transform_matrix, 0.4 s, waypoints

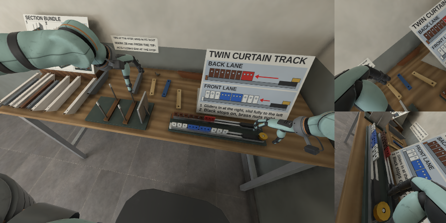R 457 -313 60, 0 0 -100, 64 77 0, 66, tips 13 0 105, 17 78 107, 3 80 105. L 468 203 262, 7 -22 -97, -99 8 -9, 81, tips 13 10 103, 18 -87 105, 4 -89 105. Base. Head 12 46. Camera 122 16 551, 61 14 -78, 20 -98 -2
right matrix: -0.768 0.640 0.004 0.457 0.640 0.768 0.002 -0.313 -0.002 0.004 -1.000 0.060; gripper: 0.066; thumb: 0.013 0.000 0.105; index: 0.017 0.078 0.107; middle: 0.003 0.080 0.105
left matrix: -0.099 -0.993 0.068 0.468 -0.972 0.082 -0.219 0.203 0.212 -0.088 -0.973 0.262; gripper: 0.081; thumb: 0.013 0.010 0.103; index: 0.018 -0.087 0.105; middle: 0.004 -0.089 0.105
base: 0.000 0.000 0.000
head: 0.201 0.800

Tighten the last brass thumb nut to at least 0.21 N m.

right matrix: -0.768 0.640 0.005 0.458 0.640 0.768 0.002 -0.313 -0.002 0.005 -1.000 0.049; gripper: 0.044; thumb: 0.013 0.012 0.104; index: 0.018 0.068 0.105; middle: 0.003 0.068 0.105
left matrix: -0.099 -0.993 0.069 0.468 -0.972 0.082 -0.220 0.203 0.213 -0.089 -0.973 0.262; thumb: 0.013 0.010 0.104; index: 0.018 -0.089 0.105; middle: 0.004 -0.090 0.105
head: 0.204 0.799
